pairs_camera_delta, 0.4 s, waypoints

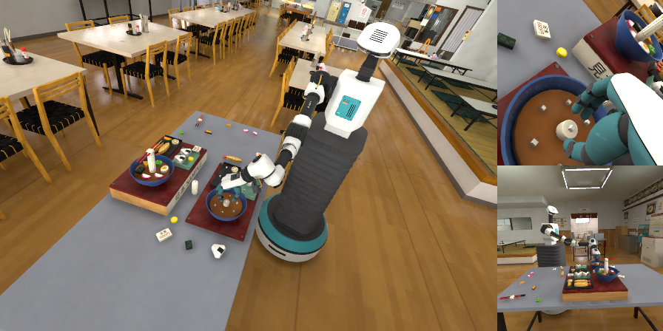R -88 138 963, -19 74 65, -98 -15 -12, 33, tips 15 23 124, 23 71 125, 6 71 125, -10 40 63, -21 38 57. Base. Camera 1602, 17 -75 -64

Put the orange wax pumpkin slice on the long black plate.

position x=-1 y=-32 z=+3 rotation rx=+0.1 ry=-0.1 rz=-0.3 grip=-1 thumb thumb_x=+0 thumb_y=+0 thumb_z=+0 index index_x=+0 index_y=+0 index_z=+0 middle middle_x=+0 middle_y=+0 middle_z=+0 ring ring_x=+0 ring_y=+0 ring_z=+3 little little_x=+0 little_y=+1 little_z=+2 | base forward=+0 left=+0 turn_left=+0.0
